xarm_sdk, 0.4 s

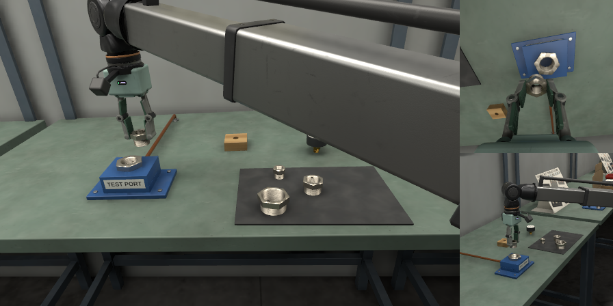R 687 -607 121, 0 0 -100, 99 -12 0, 37. Base. Camera 443 -16 354, 8 -89 -44, -100 -6 -6
arm.set_servo_cartesian([687.3, -607.4, 121.4, -179.8, 0.3, 83.2])
arm.set_gripper_position(324)
base.move(0.0, 0.0, 0.0)

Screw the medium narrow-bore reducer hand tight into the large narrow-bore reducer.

arm.set_servo_cartesian([715.2, -585.5, 113.3, -179.9, -0.1, 108.5])
arm.set_gripper_position(4)
base.move(-0.2, 0.0, 0.0)
